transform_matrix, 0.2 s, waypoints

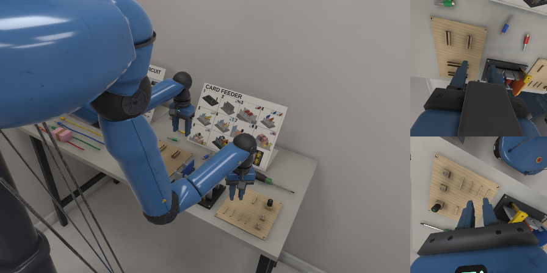R 444 -344 101, 0 0 -100, -58 81 1, 22. L 592 -10 172, 0 0 -100, 0 -100 0, 50. Base. Camera -264 -582 855, 73 39 -57, 50 -86 5
right matrix: -0.812 -0.584 -0.005 0.444 -0.584 0.812 0.003 -0.344 0.002 0.006 -1.000 0.101; gripper: 0.022
left matrix: 1.000 -0.003 -0.003 0.592 -0.003 -1.000 -0.001 -0.010 -0.003 0.001 -1.000 0.172; gripper: 0.050
base: 0.000 0.000 0.000

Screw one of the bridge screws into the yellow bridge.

right matrix: -0.717 -0.697 0.003 0.450 -0.697 0.717 0.001 -0.360 -0.003 -0.002 -1.000 0.097
left matrix: 1.000 -0.003 -0.004 0.592 -0.003 -1.000 0.000 -0.010 -0.004 0.000 -1.000 0.172
